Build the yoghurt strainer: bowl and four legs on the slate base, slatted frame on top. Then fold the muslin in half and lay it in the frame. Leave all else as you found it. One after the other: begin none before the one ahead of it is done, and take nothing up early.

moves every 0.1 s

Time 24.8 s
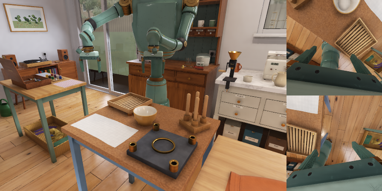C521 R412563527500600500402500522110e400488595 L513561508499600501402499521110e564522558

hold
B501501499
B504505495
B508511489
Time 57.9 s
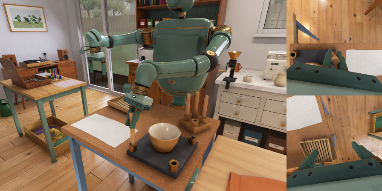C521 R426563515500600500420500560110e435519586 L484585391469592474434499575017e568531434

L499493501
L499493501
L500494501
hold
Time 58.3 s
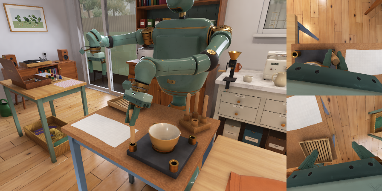C521 R426563515500600500420500560110e435519586 L484582391470592474434500575017e568530434

hold
hold
L500502500
L500505500
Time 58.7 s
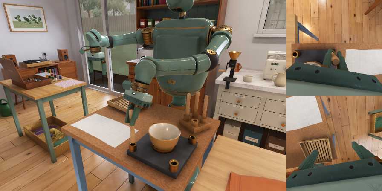C521 R426563515500600500420500560110e435519586 L484582391470592474434500575017e568530434

L501507501
L501507501e501501499
L501507500
L501508499
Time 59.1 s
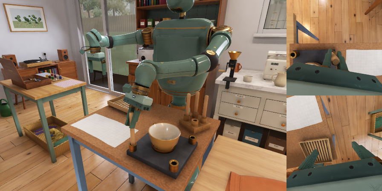C521 R426563515500600500420500560110e435519586 L484585391469592474434500575017e568530434

L502510500
L502510500
L501509500
L501508500
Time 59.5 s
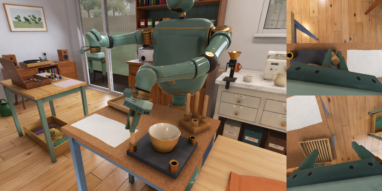C521 R426562515500600500420500560110e435519586 L484589391469591474434499575017e568532435

L501508500
L501507500
L501508500
L502511499
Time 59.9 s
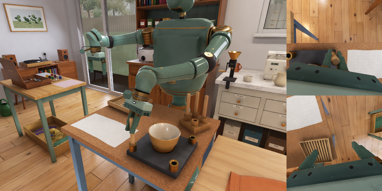C521 R426562515500600500420500560110e435519586 L484591391469591474434499575017e567533436

L502514499
L502516500
L502517500
L502517500
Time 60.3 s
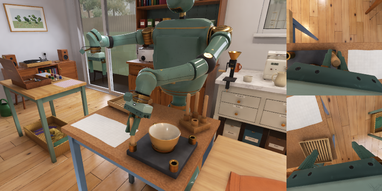C521 R426562515500600500420500560110e435519586 L484593391469591474434499575018e567534436

hold
hold
hold
hold
